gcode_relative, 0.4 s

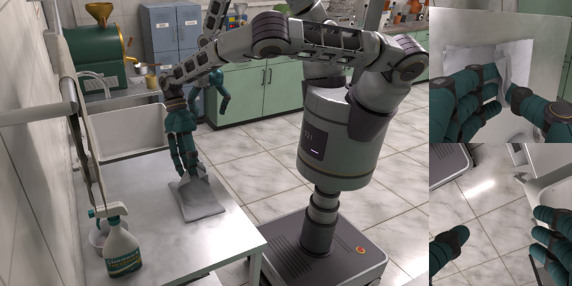R 448 -471 1015, 0 0 -100, 91 -42 0, 106, tips 0 -68 232, 37 66 235, 0 66 234, -37 65 235. L 704 -79 981, -1 49 -87, 0 87 49, 0, tips 0 14 231, 37 -9 234, 0 -14 235, -37 -10 234. Camera 1034 856 1695, -36 -78 -52, -91 42 0

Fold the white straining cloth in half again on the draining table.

T1 G91 G1 X-0.1 Y-0.4 Z0.0 A0.0 B0.0 C0.0 S106.4
T2 G91 G1 X1.0 Y-10.8 Z-8.9 A8.4 B-0.1 C0.1 S0.0
